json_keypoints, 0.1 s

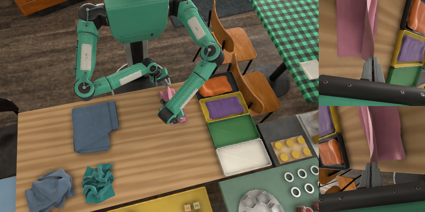R 397 107 103, 21 49 -85, 0 -87 -50, 2. L 620 127 98, -21 49 -85, 0 86 50, 2. Base. Camera 1040 -144 1293, -39 13 -91, 25 97 3
{"right": {"points": [371.6, 49.0, 205.2, 396.7, 116.8, 108.8, 396.7, 97.9, 97.9]}, "left": {"points": [644.7, 67.8, 199.8, 620.0, 136.2, 103.8, 620.0, 117.3, 92.7]}, "base": [0.0, 0.0, 0.000]}

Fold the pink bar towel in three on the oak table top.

{"right": {"points": [371.9, 35.2, 194.0, 396.7, 108.5, 101.6, 396.7, 89.2, 89.1]}, "left": {"points": [645.2, 54.9, 189.1, 620.3, 128.8, 97.2, 620.2, 109.6, 84.6]}, "base": [0.0, 0.1, 0.000]}
